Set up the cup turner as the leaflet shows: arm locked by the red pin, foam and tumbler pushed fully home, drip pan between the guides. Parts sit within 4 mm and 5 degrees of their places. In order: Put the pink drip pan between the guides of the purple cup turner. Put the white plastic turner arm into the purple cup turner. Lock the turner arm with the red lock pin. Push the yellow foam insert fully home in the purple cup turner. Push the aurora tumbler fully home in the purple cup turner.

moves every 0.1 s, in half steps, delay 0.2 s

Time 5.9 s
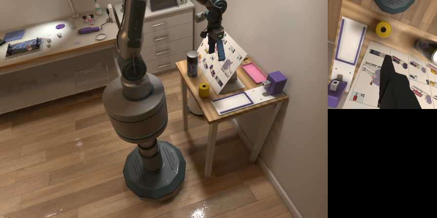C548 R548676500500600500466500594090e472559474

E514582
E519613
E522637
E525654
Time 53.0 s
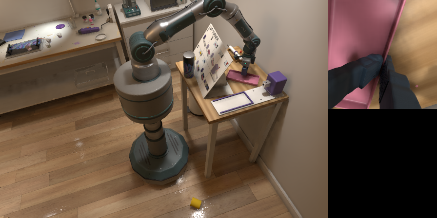C548 R611749535500600500545500589002e545617520

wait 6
R497496499
hold
R498494501
R498490501
R498488501
R497488499
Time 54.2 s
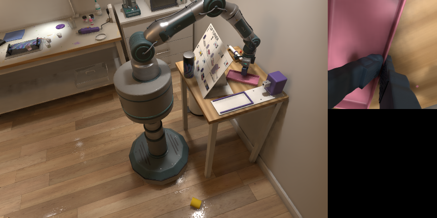C548 R611749534500600500545500589002e545616520

R497488499
R500488500
R498490501
R498492501
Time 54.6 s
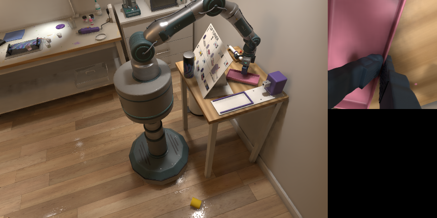C548 R611747534500600500545500589002e544615520

hold
hold
hold
hold
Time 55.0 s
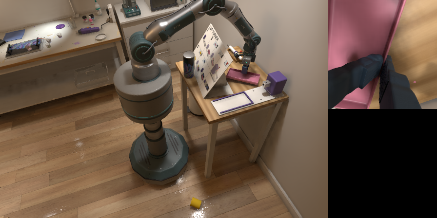C548 R611746535500600500545500589002e544615520

hold
R497484499
R497470499
R496450497
R496438496500502500500
R493428490500506500500
R493426486500510500500
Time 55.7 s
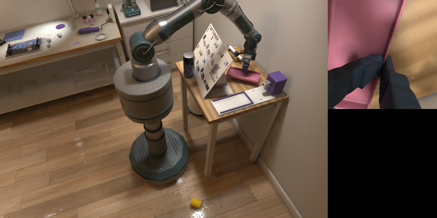C548 R611741534500600500545500589002e543611519

R493422479500514500500
R494424473498516501500
R497430472498516501500
R498444471501518502500
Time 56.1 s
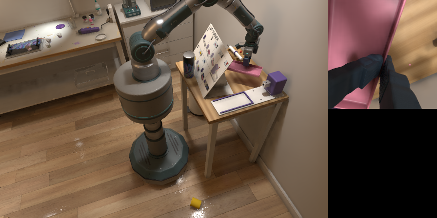C548 R610726531501600500551500586002e537601517

R502462470501524502500
R505476469500530500500
R506484469498532501500
R506486471499534499500
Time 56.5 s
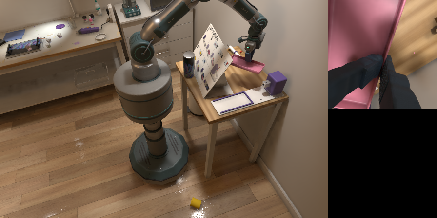C548 R610715525500600500563500578002e533594512

R507490470499534499500
R508490470498532499500
R506490469500532500500
R505488467500532500500
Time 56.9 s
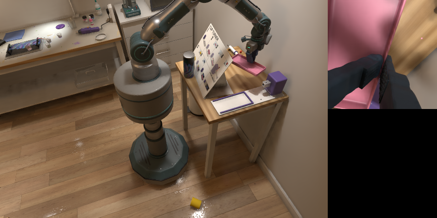C548 R612713519500600500580500560002e533594509

R505488468500532500500
R507488470500532500500
R507490470498532499500
R505490470498532499500
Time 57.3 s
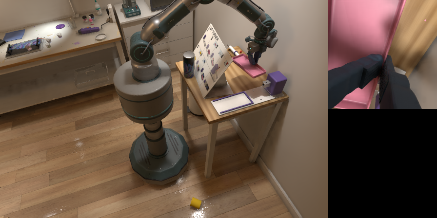C548 R614711512500600500592500540002e534594506

R500492471500532500500
R501494469500534500500
R499496469500534500500
R497498470500532500500
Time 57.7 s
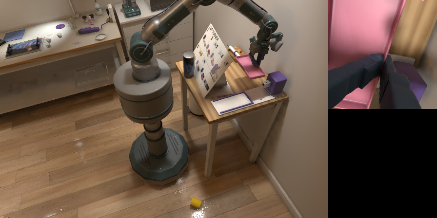C548 R615710505500600500598500517002e534594502

R495496470500532500500
R496496468498532500500
R496496468498532500500
R496496468500532500500
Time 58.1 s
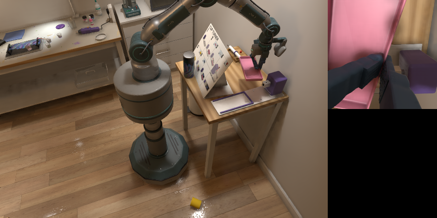C548 R616710499500600500600500493002e534594499

R496496468500532500500
R497496470500534500500
R497496470500534500500
R497498469500532500500
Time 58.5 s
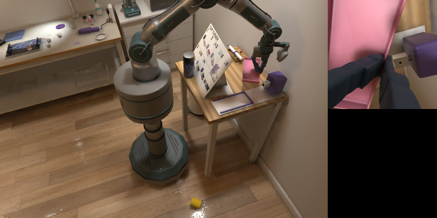C548 R615709492500600500595500470002e534594496

R492498468500532500500
R490498469498532501500
R486498469500532500500
R480500472500532500500
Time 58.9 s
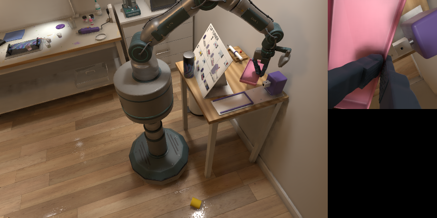C548 R615710485500600500585500448002e534594492

R476502470500534500500
R476502470499532499500
R476504471499532501500
R475502471499532502500
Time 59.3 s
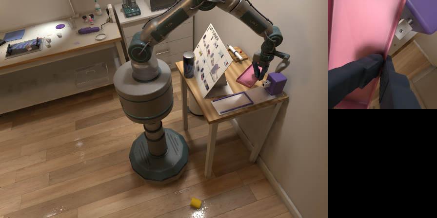C548 R612710478500600500570500429002e533593489

R472504471500534500500
R467506470500532500500
R458512473500526500500
R450520474500518500500
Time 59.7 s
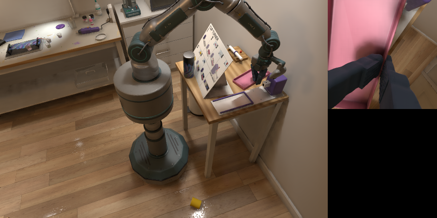C548 R607712472500600500551500414002e531591486

R438528476500516500500
R433530478500514500500
R453518488
hold
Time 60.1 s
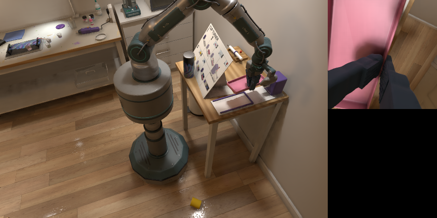C548 R597717466500600500537500407002e527588482

R497496501499500502500
R499498502
hold
hold
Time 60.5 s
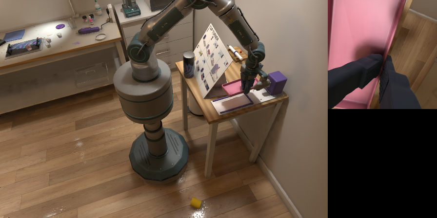C548 R592719464500600500533500406002e526587481

hold
R477514494501506498500
R456534487501510498500
R450544485500508500500
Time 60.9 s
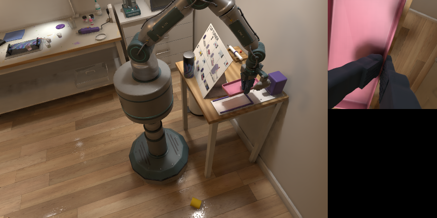C548 R591720464500600500533500406002e526587481

R462544488
R473548494
R478550496
R484540497
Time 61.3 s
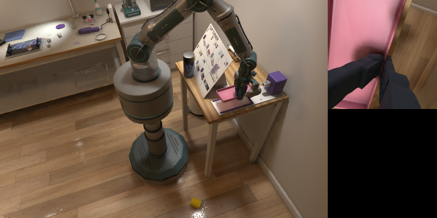C548 R583730461500600500529500404002e527589478

R488526498
R492512500
hold
hold
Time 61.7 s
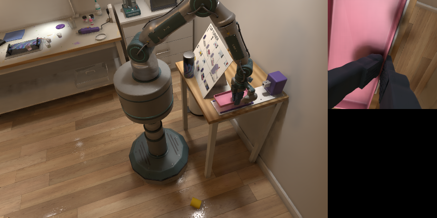C548 R580738460500600500529500404002e530593476

hold
R498498499498500499500
R498504499494500498500
R498508499492500498500
R498508501493500496500
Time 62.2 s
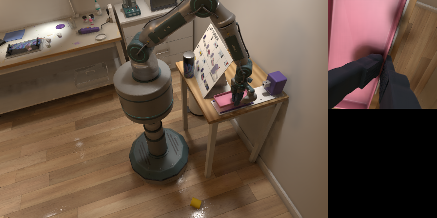C548 R580738460500600499529499404002e530594476

R498506501493500496500
R500508500490500497500
R500510500490500497500
R500510500
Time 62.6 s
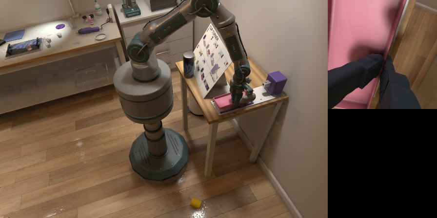C548 R580741460502600493528493404002e531594477

R496508501
R496508501
R498506501
R499504502
